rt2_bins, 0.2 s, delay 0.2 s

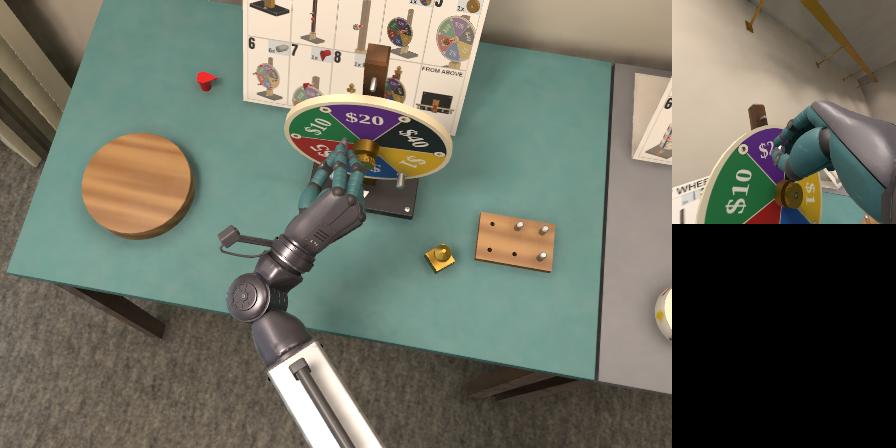R 797 152 308, 94 -31 -17, -11 -72 69, 4, tips 15 38 121, 24 56 121, 6 57 122, -8 29 64, -17 31 57. Base. Camera 422 194 1131, 32 -3 -95, -11 -99 0

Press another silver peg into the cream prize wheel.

0 136 133 131 122 116 132 255 128 128 128 128 128 128 128 128 128 128 128 128 128 128 128 128 128 128
